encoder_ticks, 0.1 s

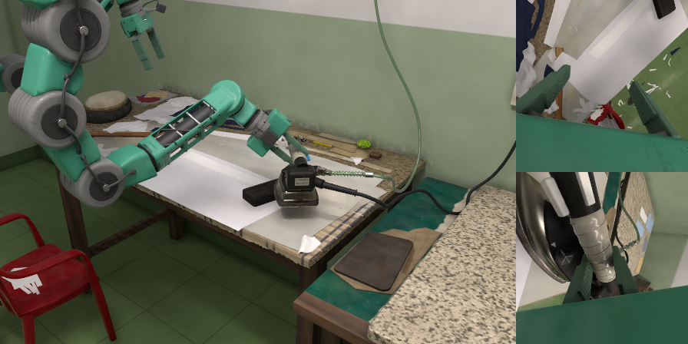R joints 7 -23 32 99 116 88 -74, 467 -439 934, 42 -65 -63, 44 -47 77, 31. L joints -12 -20 85 68 125 157 -108, 450 90 1116, 22 -26 -94, -86 -51 -6, 104. Torso joints 323. Camera -467 -1042 1449, 70 56 -44, 63 -78 0
2131,1791,2412,3177,3365,3055,1211,31,1910,1815,3011,2824,3473,3835,819,104,323

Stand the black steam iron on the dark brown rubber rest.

2211,1869,2412,3105,3353,3057,1219,0,1909,1822,3006,2823,3476,3833,822,104,324
